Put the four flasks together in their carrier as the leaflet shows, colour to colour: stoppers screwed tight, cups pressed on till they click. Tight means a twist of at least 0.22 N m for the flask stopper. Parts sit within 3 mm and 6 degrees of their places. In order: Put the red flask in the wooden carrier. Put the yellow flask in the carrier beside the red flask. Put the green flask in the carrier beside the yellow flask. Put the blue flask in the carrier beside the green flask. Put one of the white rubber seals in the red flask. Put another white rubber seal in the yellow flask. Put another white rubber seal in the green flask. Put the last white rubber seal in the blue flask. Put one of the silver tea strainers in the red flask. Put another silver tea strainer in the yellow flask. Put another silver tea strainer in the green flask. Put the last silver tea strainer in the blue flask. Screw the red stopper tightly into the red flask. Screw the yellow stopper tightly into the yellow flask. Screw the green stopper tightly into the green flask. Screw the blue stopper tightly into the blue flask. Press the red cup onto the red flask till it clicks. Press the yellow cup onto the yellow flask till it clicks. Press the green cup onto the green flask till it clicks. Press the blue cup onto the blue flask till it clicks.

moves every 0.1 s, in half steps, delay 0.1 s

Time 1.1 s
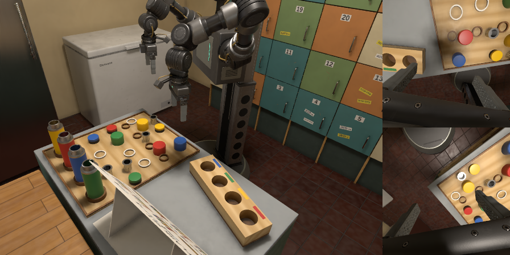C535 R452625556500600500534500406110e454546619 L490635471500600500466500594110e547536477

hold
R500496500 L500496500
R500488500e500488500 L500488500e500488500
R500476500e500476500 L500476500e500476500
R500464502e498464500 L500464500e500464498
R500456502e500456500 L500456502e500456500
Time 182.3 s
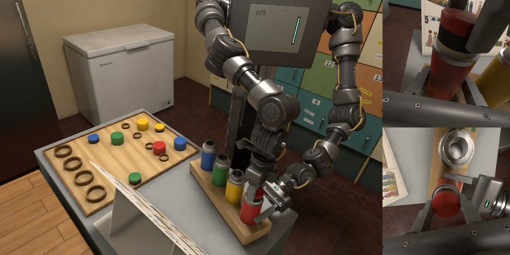C535 R552653383500600500578500562050e525564434 L550674383417537458455500589059e649626454

R500500500500622500500e500500498
R500500500500624502500
R500500500500616502500
R500500500500578500500
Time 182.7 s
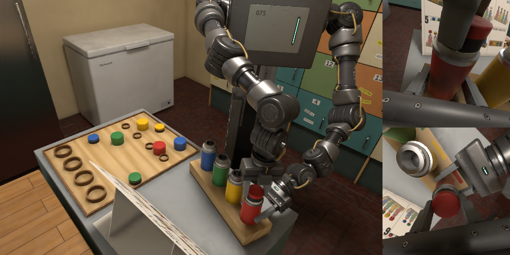C535 R552653383500600500600500495050e525564434 L550674383417537458454500589059e649626454

R500500500500534500500
hold
hold
hold
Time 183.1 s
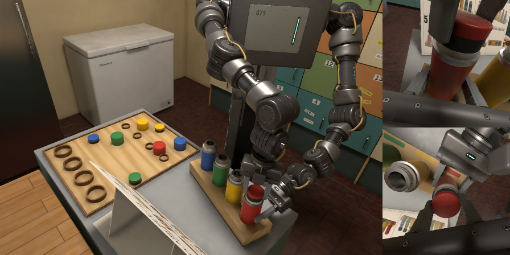C535 R552653383500600500593500462050e526566434 L550674383417538459456500590059e649625454

R498500500500512502500
R498500500500520500500
R498500500500520500500
hold
hold
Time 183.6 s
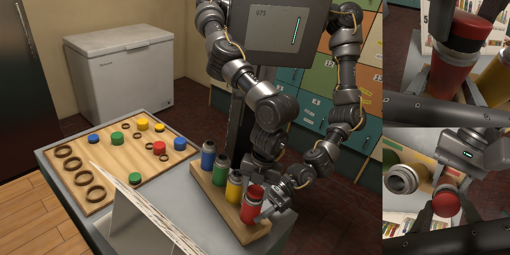C535 R552653383500600500589500455050e526566434 L550674383417537459455500590059e649625454

hold
R500500500500502500514 L500500500500498500515
R500500500500502500511
hold
hold
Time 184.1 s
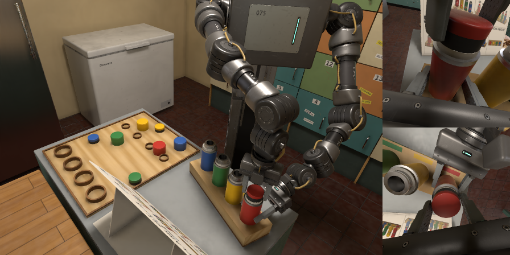C535 R552653383500600500589500454064e526566435 L550674383417537458455500589073e649625454

hold
hold
R500490500 L508496504
R500474500 L522490511
R494460508500498500500e464468494 L539482518
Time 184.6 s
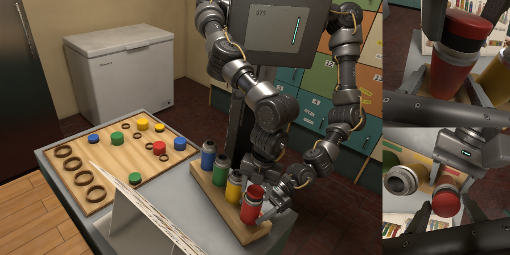C535 R552652383500600500589500454061e525565434 L551673383417537458455500589074e651626455

R483458523500492500500e432460493 L551476528
R462464546500480500500e394460497 L550474540
R439470569500466500500e370454504 L534476555
R424476587500454500500e360446514 L509484570
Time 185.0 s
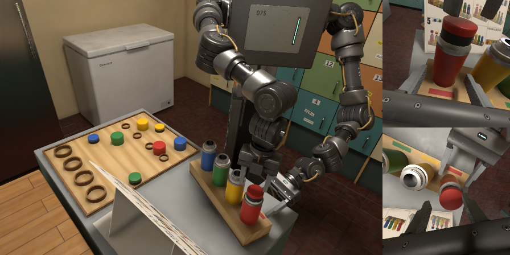C535 R548645389500600500592500461061e507557434 L560669389417538458455500589074e664628460

R418484598502448500500e369454526 L483492577
R418490600502442500500e379466531 L469496575
R418494598502438500500e389462537 L469498565
R418496598502434500500e402458540 L474500551
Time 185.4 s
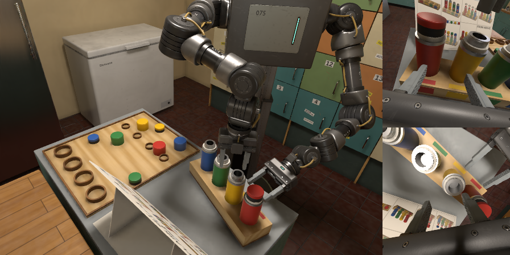C535 R532641407500600499600500496061e483549439 L557667403417538458455500589074e666632468

R420502600502434500500 L481502535e493514520
R420506600502432500500 L489500520
R420512600502428500500 L494500510
R420516596502426500500
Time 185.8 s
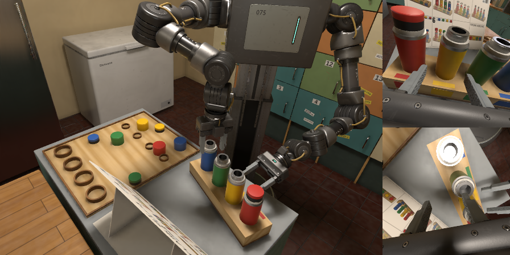C535 R517642426500600499592500540061e465545449 L554668410417538458455500589074e665634471

R424526595502426500500
R424534595502426500500
R426542593500426500500
R428548591500424500500
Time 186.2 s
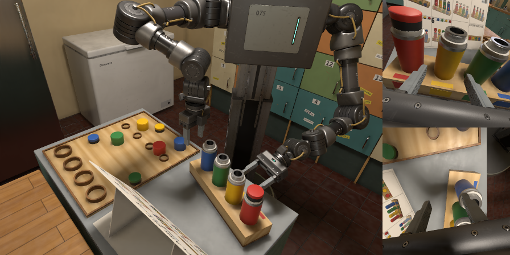C535 R502647445500600500561500579061e449550462 L554667410417537458455500589074e665634471

R432556591500424502500
R434558591500424502500
R438562591500424500500
R440560593500426500500e446550604
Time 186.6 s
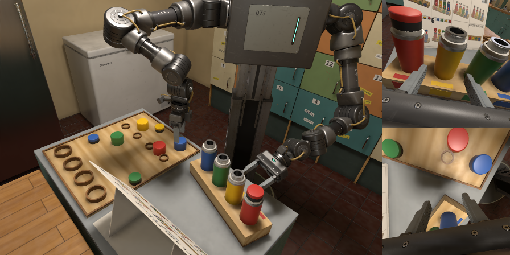C535 R488658462500600500515500599061e437558479 L554667410417537458455500589074e665634471

R444558596500428500500e449546612
R446552600500430500500e455534616
R451548606500430500500
R455542610500432500500
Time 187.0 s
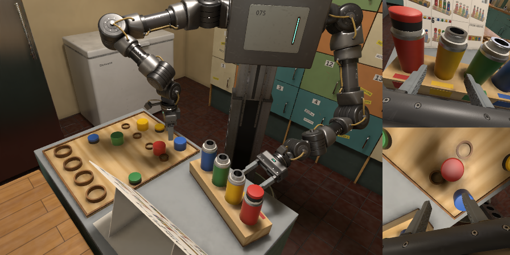C535 R478669481500600500468500595061e428566500 L554667410417537458455500589074e665634471

R459534614500436500500
R461528614500440500500
R463524618500444500500
R467522612498450500500
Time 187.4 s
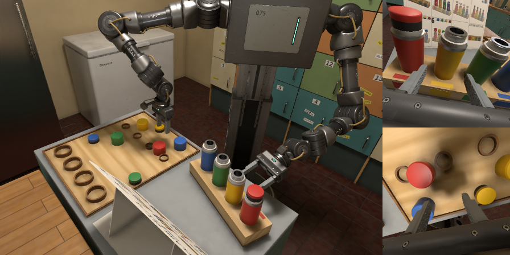C535 R470676503500600501432499573061e424564523 L554667410417537458455500589074e665634471

R474518597498458500500
R481516575498470500500
R486518551500482500500
R491516528500492500500
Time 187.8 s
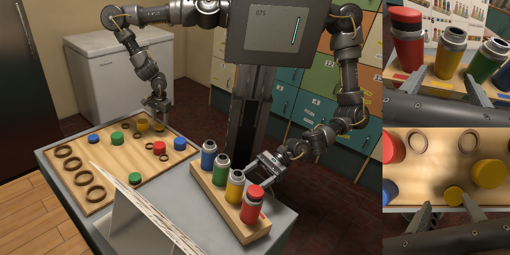C535 R465680521499600500416500554061e423561534 L554667410417537458455500589074e665634471

hold
hold
hold
R502508500500498498500 L490506494
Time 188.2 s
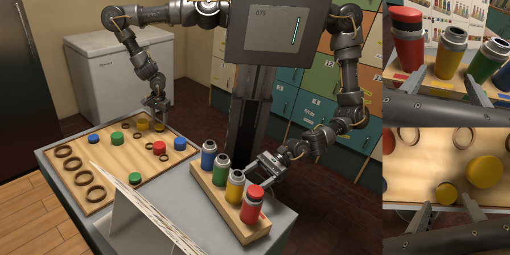C535 R464681523499600500414500552061e423562534 L554667410417537458455500589074e665634471

R502520500 L476512489
R500532500 L459518482
R500536500e503530484 L451522476
R500534500 L453520478
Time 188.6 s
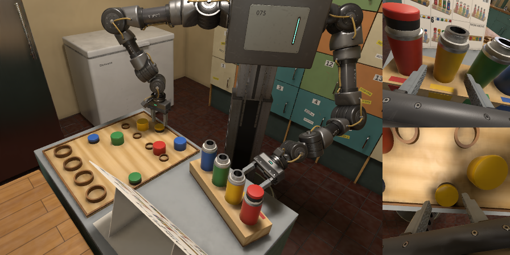C535 R464685523500600500414500551061e424566531 L548670407417537458455500589074e658635469

R500530502 L461516482
R500524500 L469512485
R500520500 L478512489
R502512500 L486506493
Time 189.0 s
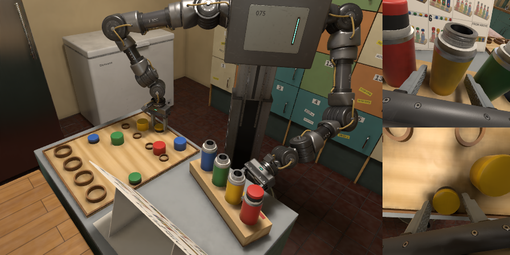C535 R464691523500600500414500551061e424570528 L541673404417537458455500589074e650634466

hold
hold
R500498500500500500460 L502500500500500500460
R500498500500500500460 L502500500500500500460
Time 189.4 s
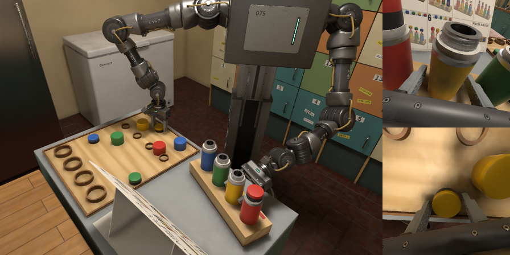C535 R464692523500600500414500551061e424571528 L540674403417537458455500589074e648634466

R500500500500500500460 L502500500500500500460
R500500500500500500490 L502500500500500500460
R500500500500500500490 L500500500500500500490
R500500500500500500490 L500500500500500500490
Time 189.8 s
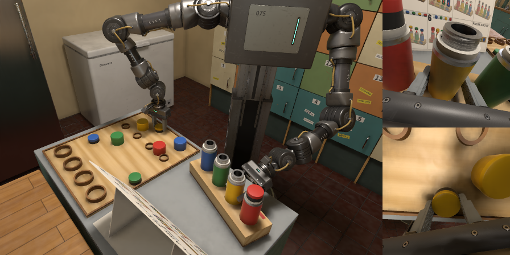C535 R464692523500600500414500551050e424570528 L540674403417537458455500589058e649634466

R500496500 L500500500500500500490
R500480500
R500458500
R500442500
R502438500
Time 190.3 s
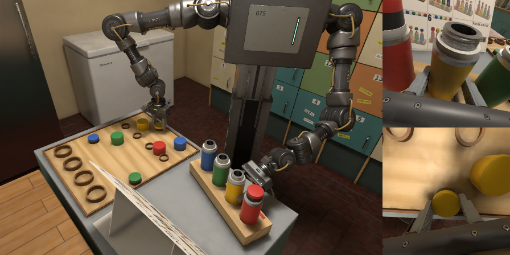C535 R464687523500600500414500551050e424565532 L540674403417537458455500589058e649634466

R500458500
R500482500
hold
hold
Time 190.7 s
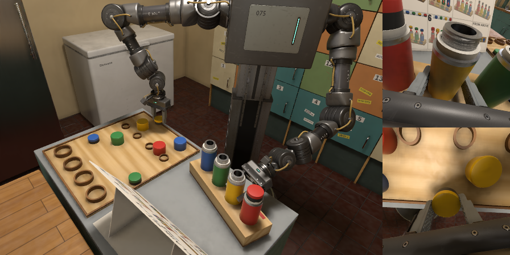C535 R464680523500600500414500551050e423561536 L540674403417537458455500589058e649634466

R505498484500494500500
R510494464500486502500
R519488433500474502500
R524484413500464500500
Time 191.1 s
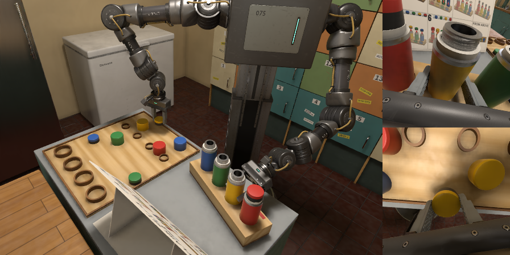C535 R465679519500600500411500546050e423562532 L540674403417537458455500589058e649634466

R528478395500454500500
R531476389500448500500
R535470388502442500500
R537466388502438500500
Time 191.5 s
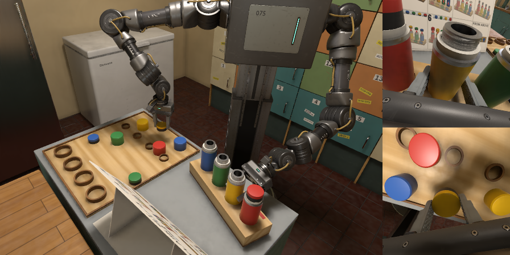C535 R471675499500600500401501516050e424568518 L540674403417537458455500589058e649634466

R539460392500434502500
R541456394500432502500
R546452400500430500500
R548448402500430500500e536484394
